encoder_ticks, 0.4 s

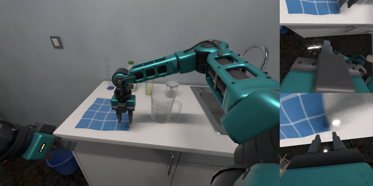R joints 106 49 -117 102 -82 73 92, 457 -241 71, 0 0 -100, -68 -74 0, 40. L joints 134 10 -146 115 10 7 127, 417 -20 123, 17 -57 -80, -86 -49 16, 0. Torso joints 252. Camera 111 -56 441, 68 -53 -51, -62 -79 0
3255,2602,714,3206,1110,2882,3095,40,3576,2163,383,3357,2157,2128,3492,0,252

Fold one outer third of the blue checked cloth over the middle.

3215,2593,707,3163,1093,2852,3067,40,3576,2163,383,3357,2157,2128,3492,0,252
